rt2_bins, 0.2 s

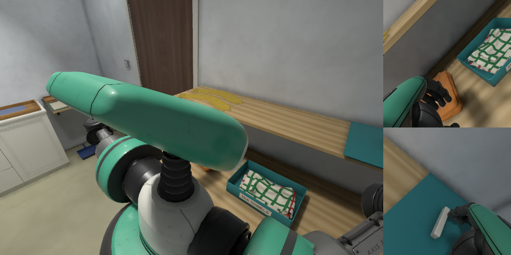R 679 -384 452, 2 0 -100, 100 1 2, 96, tips 16 -13 123, 21 106 124, 4 107 125, -12 107 122, -28 104 102. L 397 243 254, -1 -1 -100, -97 24 1, 38, tips 15 -20 124, 21 -74 125, 4 -73 125, -12 -74 122, -28 -76 109. Base. Camera -126 -194 786, 63 59 -51, 67 -74 -1

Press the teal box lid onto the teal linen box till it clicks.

0 128 128 128 128 128 128 0 128 128 128 128 128 128 128 128 128 128 128 128 128 128 128 128 128 128 128 128 128 153 128 128 128 128 128 128 128 128 128 128 128 128 128 128 128 128 128 128
